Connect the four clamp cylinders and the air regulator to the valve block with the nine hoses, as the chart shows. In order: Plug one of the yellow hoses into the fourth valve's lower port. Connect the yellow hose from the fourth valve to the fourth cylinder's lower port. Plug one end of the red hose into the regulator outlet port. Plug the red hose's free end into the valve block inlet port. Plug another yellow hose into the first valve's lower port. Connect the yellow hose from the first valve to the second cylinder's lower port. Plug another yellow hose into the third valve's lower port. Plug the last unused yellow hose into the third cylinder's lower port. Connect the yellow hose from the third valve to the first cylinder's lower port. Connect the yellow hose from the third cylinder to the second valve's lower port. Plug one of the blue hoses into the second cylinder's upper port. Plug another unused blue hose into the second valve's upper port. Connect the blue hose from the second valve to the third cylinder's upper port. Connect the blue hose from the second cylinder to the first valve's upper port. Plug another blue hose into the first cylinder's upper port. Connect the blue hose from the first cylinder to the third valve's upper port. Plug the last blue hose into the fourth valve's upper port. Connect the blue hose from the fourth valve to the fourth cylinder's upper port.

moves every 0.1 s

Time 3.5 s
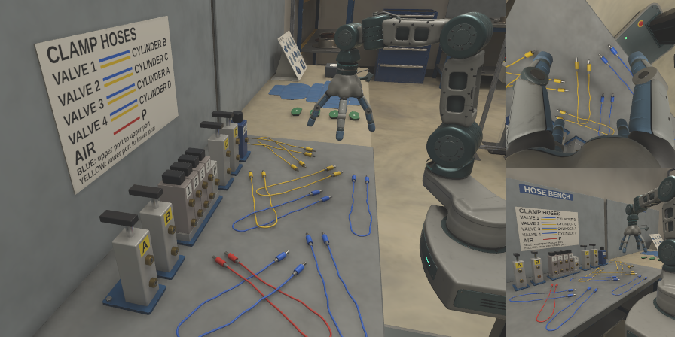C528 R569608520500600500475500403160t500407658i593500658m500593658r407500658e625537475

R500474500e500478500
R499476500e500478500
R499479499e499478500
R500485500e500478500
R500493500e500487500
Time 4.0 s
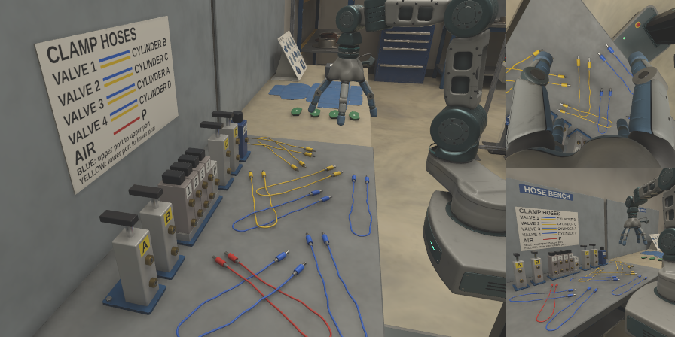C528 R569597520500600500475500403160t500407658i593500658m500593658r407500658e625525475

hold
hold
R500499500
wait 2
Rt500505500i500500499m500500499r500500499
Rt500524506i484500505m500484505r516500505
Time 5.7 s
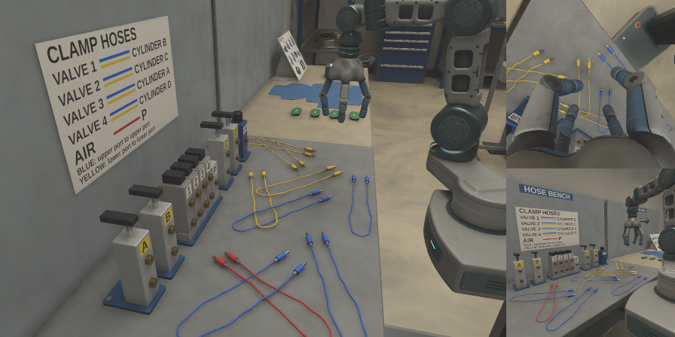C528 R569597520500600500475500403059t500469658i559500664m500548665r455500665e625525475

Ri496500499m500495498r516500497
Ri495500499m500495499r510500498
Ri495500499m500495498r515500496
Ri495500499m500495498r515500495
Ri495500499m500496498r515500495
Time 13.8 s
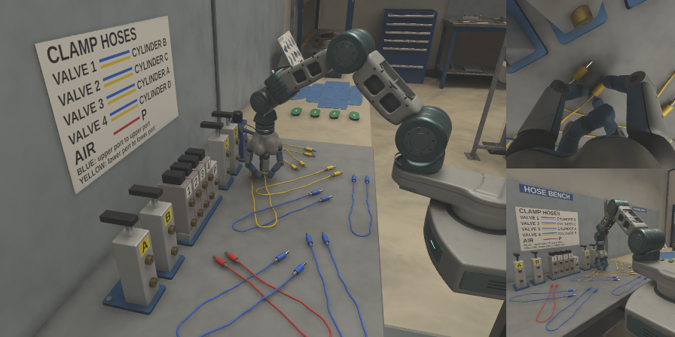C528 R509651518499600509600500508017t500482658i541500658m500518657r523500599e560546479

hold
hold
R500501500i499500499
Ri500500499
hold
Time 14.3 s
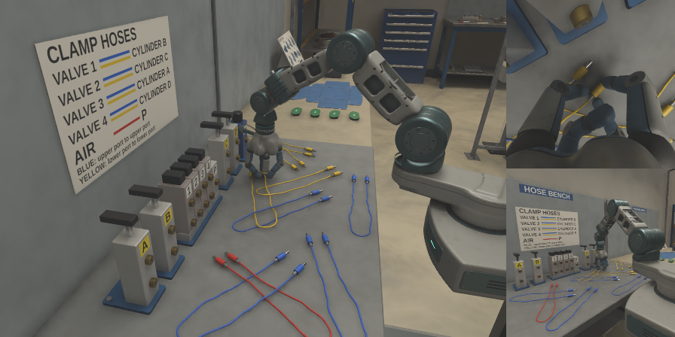C528 R509652518499600509600500508017t500482658i540500657m500518657r523500599e560546479

Ri502500500
Ri502500501
hold
Ri500500501
hold
R500501500i498500500
Ri497500500
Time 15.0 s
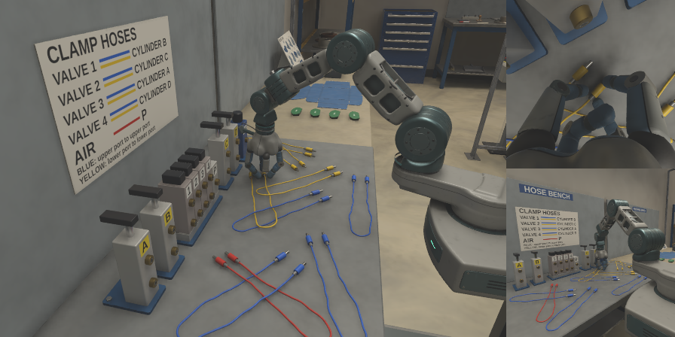C528 R509652518499600509600500508017t500482658i541500658m500518657r523500599e560546479

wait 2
Rt500506500i497500499m500494500
hold
Rm500494500
Rt500502500i499500499m500493499
Rt500504499i501500499m500493498
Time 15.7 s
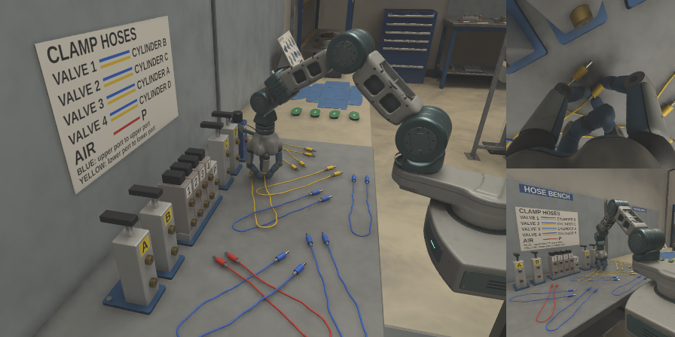C528 R509652518499600509600500508007t500487658i539500657m500513658r523500599e560546479

Rt500505498i502500500m500491498
Rt500507497i503500501m500490496
Rt500507496i503500502m500487494
Rt500508495i503500502
hold
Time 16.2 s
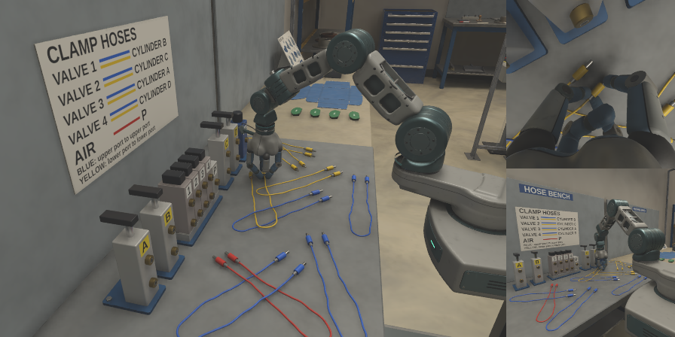C528 R509652518499600509600500508003t500488657i543500658m500511659r523500599e560547479

Rt500500501i497500499m500496497
Ri495500498
Ri494500498
Rt500503498i492500497m500493495
R500500500t500504497i490500497m500491495
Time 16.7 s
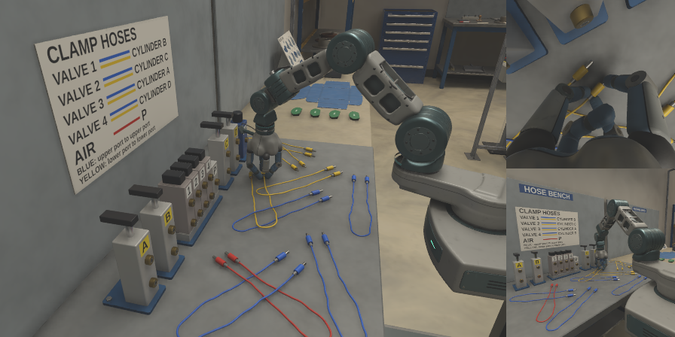C528 R509652518499600509600500508005t500487659i543500658m500511658r523500599e560547479

R500498500t500505495i489500497m500488493
R501496500t500507495i491500499m500487493
R501493500t500508495i496500500
R504483499t500510496i501500502
R506472498
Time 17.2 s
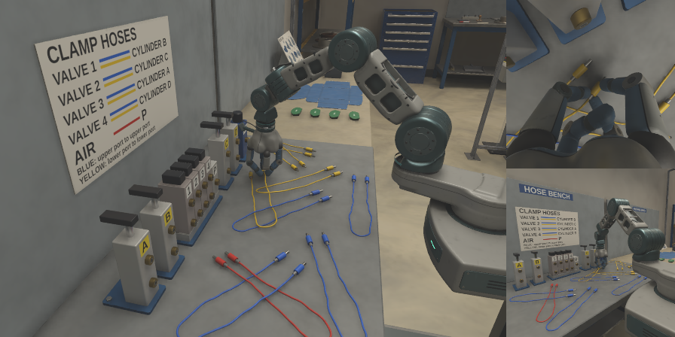C528 R510648518499600509600500508003t500487657i535500656m500509657r523500599e561545478

R506470498
R505477499
R502487500
hold
hold
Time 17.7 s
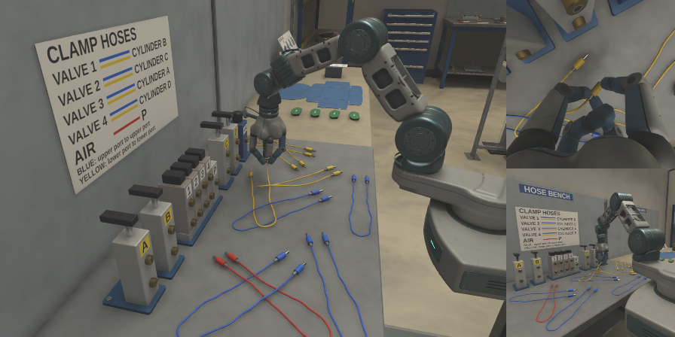C528 R512638517499600509600500508003t500488657i537500658m500510657r523500599e566540476

hold
hold
Rt500501500i494500501m500496498
Rm500494498
Rt500503500m500492496
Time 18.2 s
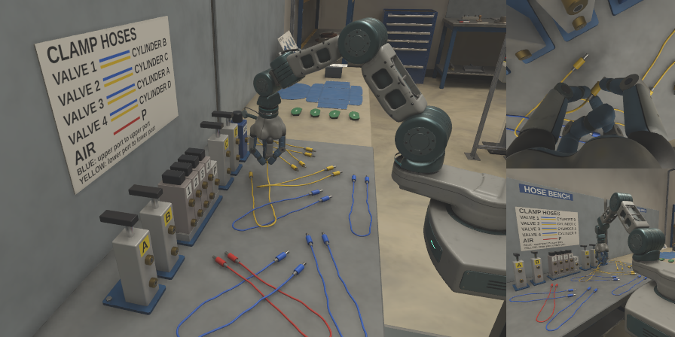C528 R512638517499600509600500508004t500486658i533500659m500510657r523500599e566540476

Rt500505499m500489495
Rt500507498m500488494
Rt500509495m500487492
hold
hold
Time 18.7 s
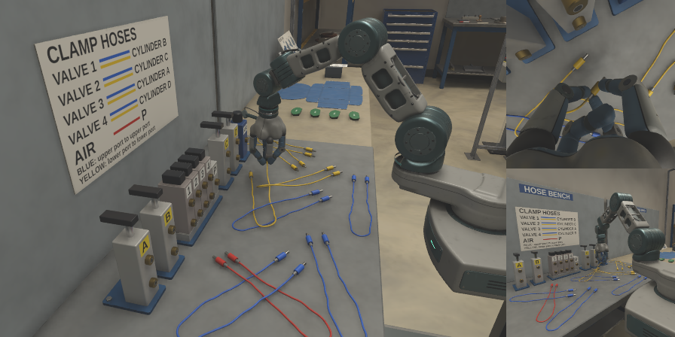C528 R512638517499600509600500508003t500487659i532500659m500509657r523500599e566540476

hold
R499496490501493503500t500503498m500498499
R497492478502486507500t500504497m500497498
R494491463505476512500t500506497m500495498
R491494453507469515500t500507496m500492496
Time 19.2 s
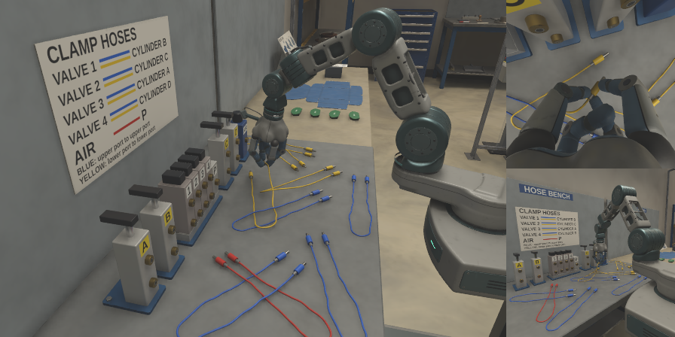C528 R510636506484598512594511533004t500487658i532500659m500510658r523500599e571534471

R490496447510465517500t500508496m500490495
R490498446512465517500t500509496i497500500m500487492e529485478
R491501447515466516500e522490480
R490504448518468516500e512493481
R487506447521469516500t500501500m500497499e499497479
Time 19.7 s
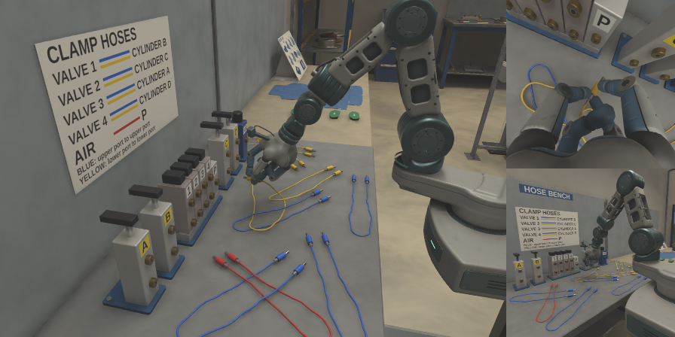C528 R503636478448584516551516584003t500488658i530500659m500510657r523500599e583527458

R485509451521471515500m500495498
R479513465517479511500m500492497
R474515481512487508500t500503499i498500500m500489495
R476512494506494504500t500505497i497500500m500487493
R483508501t500507496i496500500m500487492
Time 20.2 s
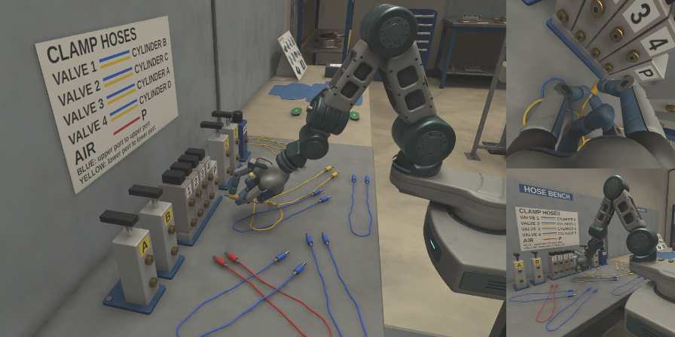C528 R492641466432571517524500597003t500486659i528500659m500508657r523500599e570531451

R491504503
hold
R499500501
hold
hold
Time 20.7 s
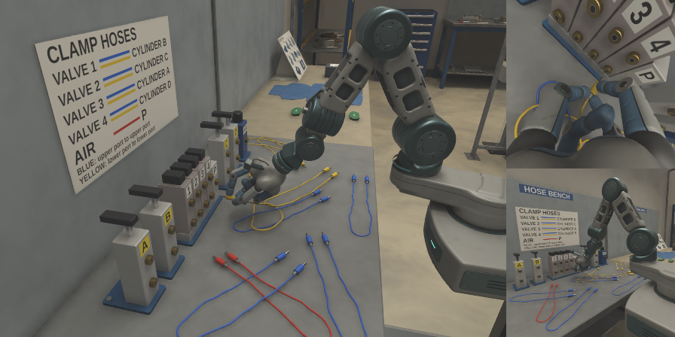C528 R490642466432571517524500597003t500486658i527500659m500508657r523500599e568532451

R495500502499499497500
R490500504499499494500
R491500505499499494500
R494499502499499496500
R498499502
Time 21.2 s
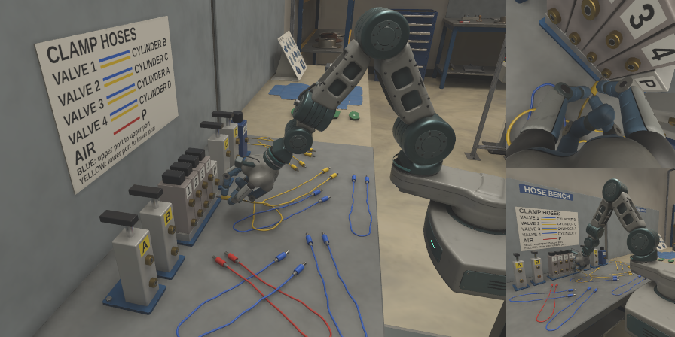C528 R487642468437576515523500597003t500486658i527500659m500508657r523500599e568533453

R500500501499500499500
hold
hold
R499500501501500501500
R497500501
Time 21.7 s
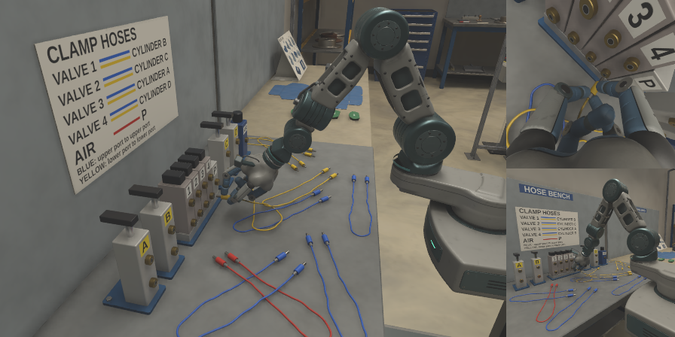C528 R487642468437576515523500597003t500486658i527500659m500508657r523500599e568533453

R497500500
R497500501500500501500
R497500501
R496500501
R496499501
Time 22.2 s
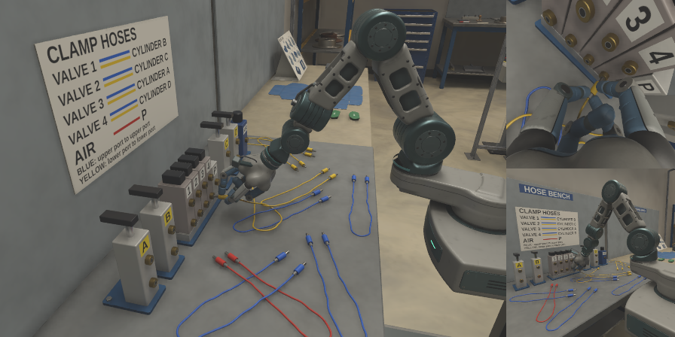C528 R485642468436576515523500597003t500486658i527500659m500508657r523500599e566533454

R497500501
hold
hold
hold
R498500500
R497500501
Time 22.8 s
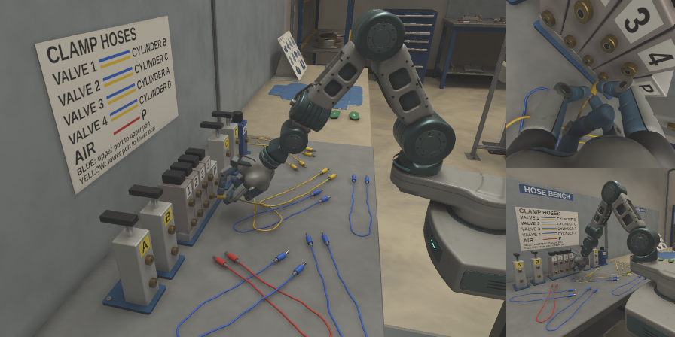C528 R484643469436576515523500597003t500486658i526500659m500508657r523500599e566534454

R497499501t500503499m500499499
R496499501t500505498
R495500501t500507498m500497499
R495500501t500508497m500495497
Rt500508497m500492496
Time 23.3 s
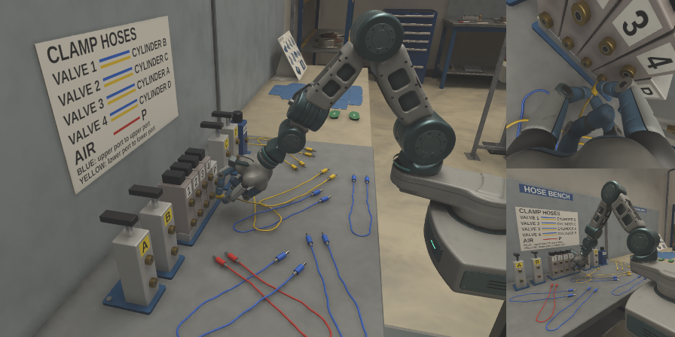C528 R483643469437576515523500597003t500488658i526500659m500511658r523500599e565534454

Rt500508496m500488494
hold
hold
Rt500503499m500491495
Rt500505498m500488493
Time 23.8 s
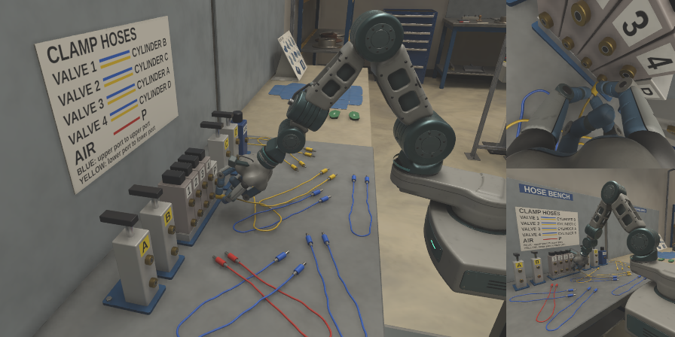C528 R483642469437576515523500597003t500488659i526500659m500510657r523500599e565534454

Rt500507497m500486492
Rt500510496
Rt500512495m500486492
Rt500514493
hold
